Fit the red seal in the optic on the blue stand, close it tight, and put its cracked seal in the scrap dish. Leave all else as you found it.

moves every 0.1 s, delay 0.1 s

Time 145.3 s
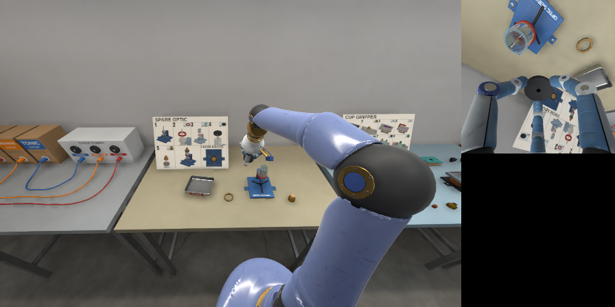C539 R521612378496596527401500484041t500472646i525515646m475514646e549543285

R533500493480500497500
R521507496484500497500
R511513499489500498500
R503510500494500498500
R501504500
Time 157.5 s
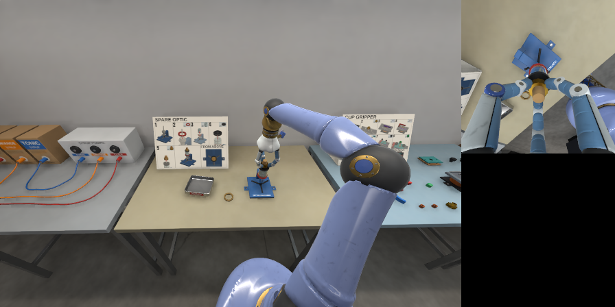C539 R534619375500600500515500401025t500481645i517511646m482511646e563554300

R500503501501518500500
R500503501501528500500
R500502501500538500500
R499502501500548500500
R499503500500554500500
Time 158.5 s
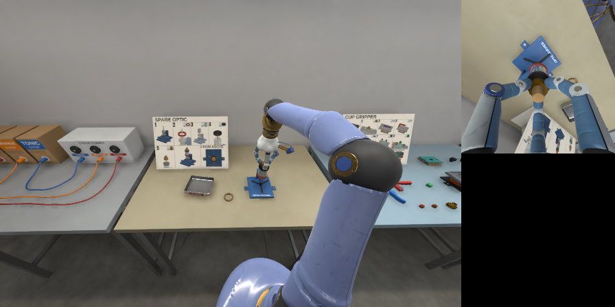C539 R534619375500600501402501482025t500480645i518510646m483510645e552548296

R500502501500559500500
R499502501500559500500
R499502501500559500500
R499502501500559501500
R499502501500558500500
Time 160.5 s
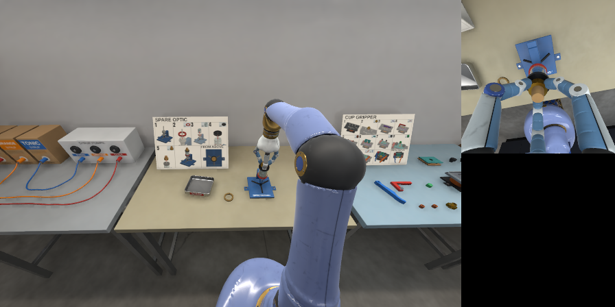C539 R534619375499600500559500419025t500480645i517510645m482510645e535546294

R500501500500538500500
R500501501500522500500
hold
hold
hold
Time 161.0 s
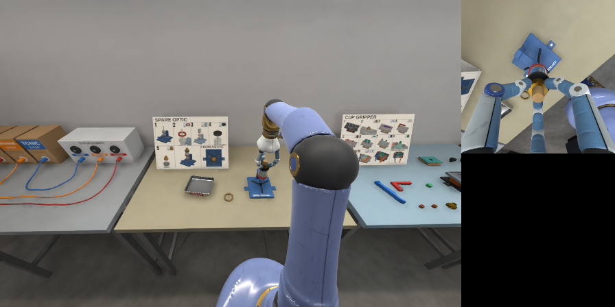C539 R534619375500600500517500402025t500480645i517510646m482510645e534546294

Rt500510495i487493494m513493494
R500501501500499500500t500499500i499500500m501500500
R500502501500498500500i501500500m499500500
R500502501500494500500t500498500i501500500m499500500
R500501501500482500500t500498500i501500500m499500500
R500499500500468500500t500497500i502501500m499501500
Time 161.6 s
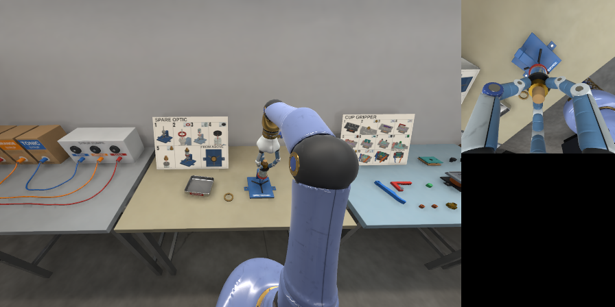C539 R534619375500600500530500404030t500477645i520512646m479511646e534546294

R500499500500454500500t500495501i505503500m496503500e508500499
R500499500500445500500i506503500m495504500
R500499500500441501500t500496501i504502500m496503500
R500499500500440500500
R501499500500439500500
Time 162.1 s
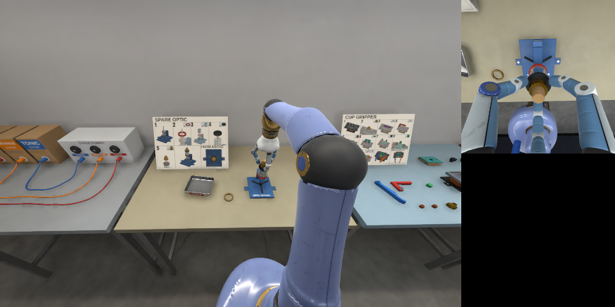C539 R534619375500600500596500471042t500472647i525515646m474515646e538546294

R500498500500439500500
R500498500500440500500
R500499500500440500500
R501500500499439500500
R500500500499439500500e510502502
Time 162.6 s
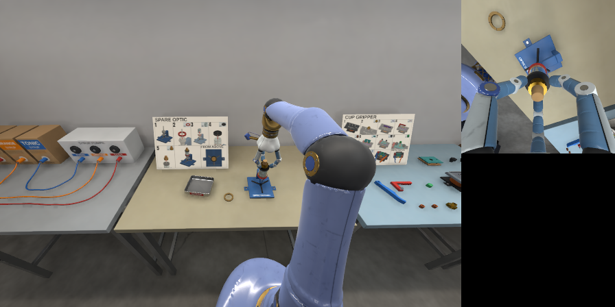C539 R534618375501600500567500574042t500471647i525515646m474515646e541546294

R500500500500440500500
R501500499500440500500
R500500499500439500500
R499500500499439500500
R499500500499440500500
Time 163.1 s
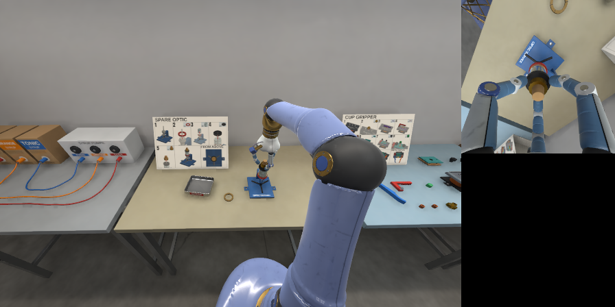C539 R534618375501600500463500593042t500471647i525515646m474515646e545547295

R500500500500440500500
R500500500500440500500e512503501
R500500500500440500500
R500500501500439500500
R499500500500439500500
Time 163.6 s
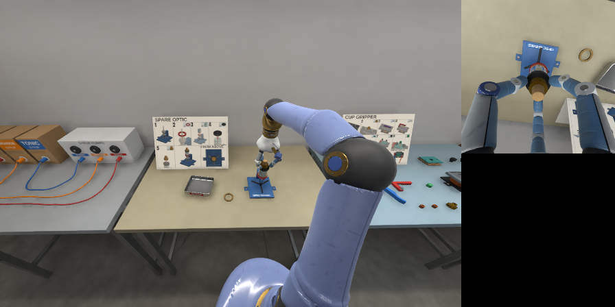C539 R534618375500600501400500508042t500471647i525515646m474515646e551548295

R500499500500440500500
R501499500500440500500
R500500500500439500500e515507504
R500500500500439500500
R501500500500440500500
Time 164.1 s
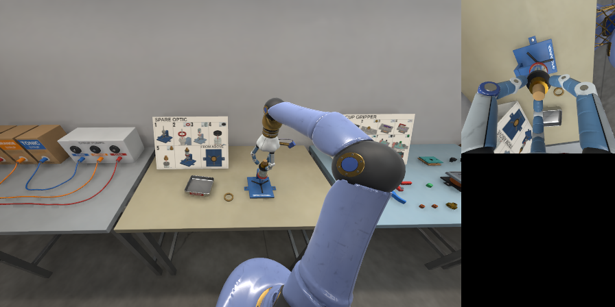C539 R534618375500600500449500414042t500471647i525515646m474515646e558551297

R500500499500442500500
R500500500500450500500
R500500500500462500500
R500500500500479500500
hold
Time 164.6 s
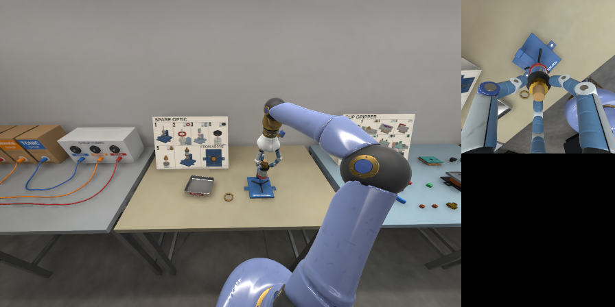C539 R534618375500600500525500403042t500471647i525515646m474515646e563554299

hold
hold
Rt500505500i496498500m503498500
hold
Rt500505500i496498500m503498500
Rt500505500i496498500m504498500
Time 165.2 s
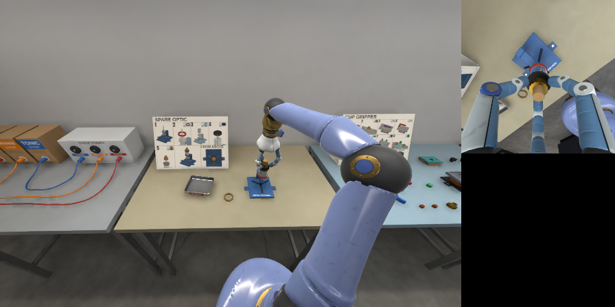C539 R534618375500600500525500403036t500475647i522513646m477514646e563554299

Rt500505500i496498500
Rt500505500i496497500m504498500
Rt500500499i500499500m504498500
Rt500502499i499499499m499500500
Rt500509496i490494495m508495496
Rt500515494i482490491m515491492
R500500500500508500500t500515494i482489491m517491492
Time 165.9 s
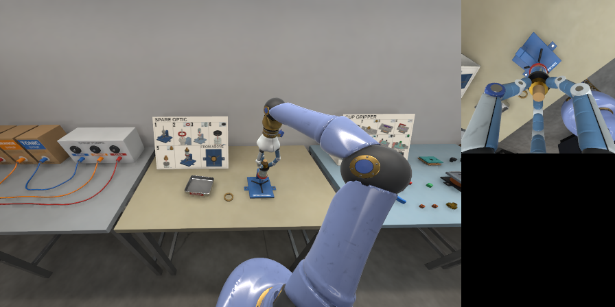C539 R534618375500600500525500403027t500480646i519511646m480511646e563554299

R500499499500523500500m516491492
R500499499500538500500t500514494
R500499499500549500500t500515493i482490490m516490491e490494497
R500500499500554500500t500517492i479489489m518488490
R500500499500556500500t500519491i477488487m520487489
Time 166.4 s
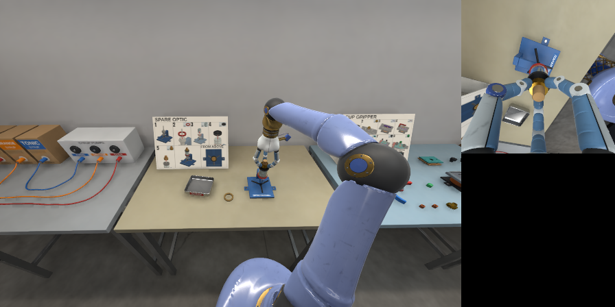C539 R534618375500600500465500406026t500481646i519510646m482511646e558551297

R500500499500557500500t500520490i476487486m521486487
R499500500500557500500i476488486
R499500500500556500500
R499500500500557500500
R499500500500557500500
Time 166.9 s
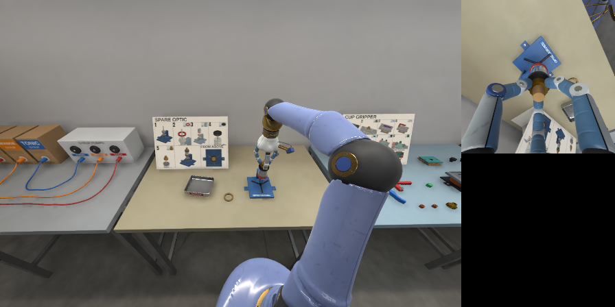C539 R534618374500600501402500482025t500481646i518510646m482511645e551548295

R499500501500557500500
R499500501500556500500
R499499501500556500500
R499500501500557500500e495499499
R499500501501557500500
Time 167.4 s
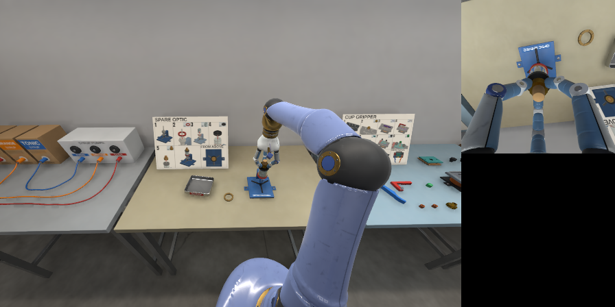C539 R534618374501600500435501576025t500480646i518510646m482511645e546547295

R499500501501556500500
R499500501500557500500
R500499501500557500500
R500499501501557500500
R500499501501556500500
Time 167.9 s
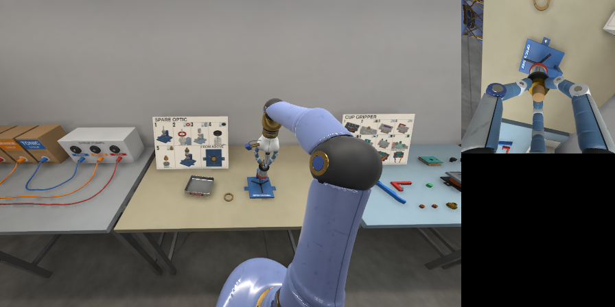C539 R533618375501600499534501594025t500480646i518510646m482510646e542546294

R500499502500556500500
R500499502500557500500
R500499501501557500500
R500499501501557499500
R501500500500556500500
